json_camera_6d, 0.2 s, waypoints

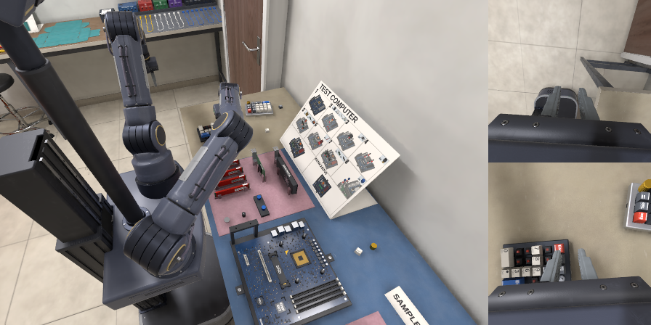R -83 -195 1147, -12 30 95, 95 -25 20, 28. L -452 -381 1219, 3 67 74, 95 -25 19, 29. Base. Camera 770, -2 -67 -74
{"right": {"position": [-0.083, -0.195, 1.147], "rotation": [-0.291, -0.922, 0.256, 0.950, -0.245, 0.195], "gripper": 0.028}, "left": {"position": [-0.452, -0.381, 1.219], "rotation": [-0.313, -0.699, 0.643, 0.949, -0.250, 0.191], "gripper": 0.029}, "base": [0.000, 0.000, 0.000]}

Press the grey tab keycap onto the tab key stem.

{"right": {"position": [-0.074, -0.205, 1.119], "rotation": [-0.291, -0.922, 0.255, 0.950, -0.247, 0.193], "gripper": 0.031}, "left": {"position": [-0.452, -0.381, 1.218], "rotation": [-0.313, -0.699, 0.643, 0.949, -0.250, 0.190], "gripper": 0.029}, "base": [0.000, 0.000, 0.000]}
